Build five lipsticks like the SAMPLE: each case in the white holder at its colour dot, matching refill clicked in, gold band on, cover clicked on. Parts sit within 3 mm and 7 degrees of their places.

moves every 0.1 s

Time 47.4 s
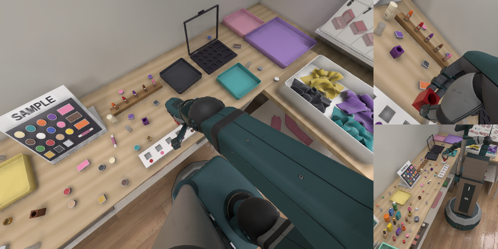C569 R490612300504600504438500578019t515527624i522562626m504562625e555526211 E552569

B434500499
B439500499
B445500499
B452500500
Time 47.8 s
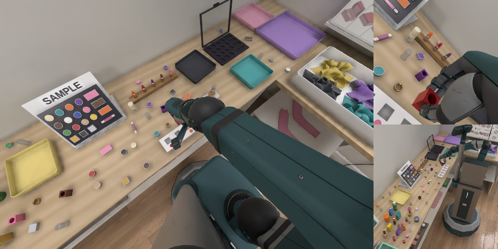C569 R490612300504600504438500578019t515527624i522562626m504562625e555526211 E552569

B460500500
B469500500
B478500500
B488500500
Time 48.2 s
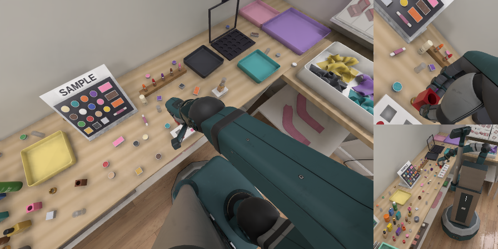C569 R490612300504600504438500578019t515527624i522562626m504562625e555526211 E552569

hold
hold
hold
hold
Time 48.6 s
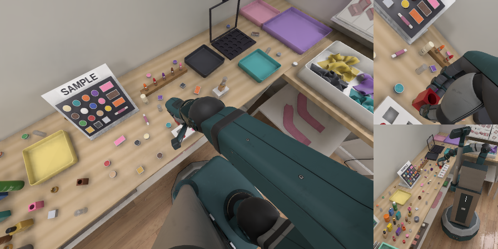C569 R490612300504600504438500578019t515527624i522562626m504562625e555526211 E552569

R500504500500500500500
R500508500
R500514498
R500519497
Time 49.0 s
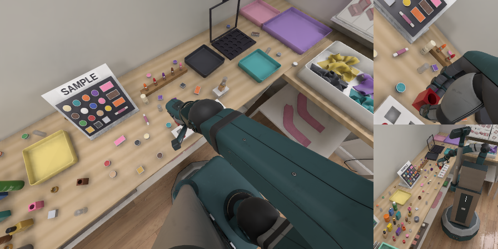C569 R490615300504600503438500578019t515527624i522562626m504562625e554525212 E552569

R501525497
R501531497500499500500
R501531497
R501528498
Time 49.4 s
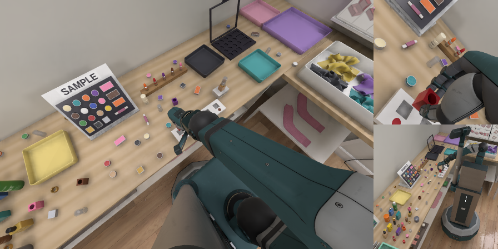C569 R490627299504600503437500578019t515527624i522562626m504562625e551525217 E552569

R501522497
R500518497
R500512498
R501507499t501517495m500495498
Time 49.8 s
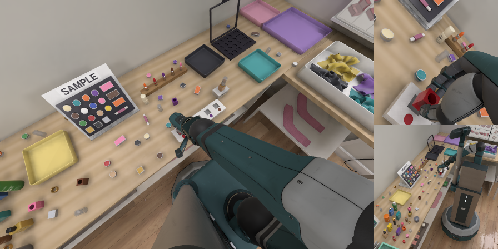C569 R490635298504600503437500578019t515527624i522562626m504562625e548525221 E552569

R501503499
hold
hold
hold
R500500500
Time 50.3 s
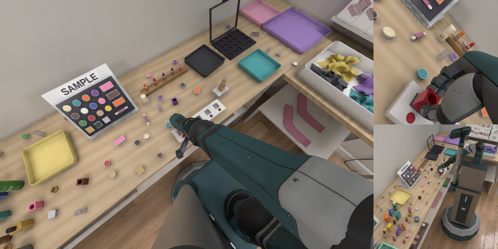C569 R491636298504600503437500578019t515527624i522562626m504562625e547525222 E552569

R500501500
R500503501500499500500
R500504501
R500504500
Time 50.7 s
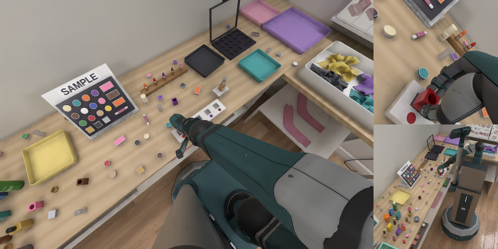C569 R491637298505600504437500577019t515527624i522562626m504562625e547525223 E552569

R500504500500500500500
R500504500
R499505500
R499505500
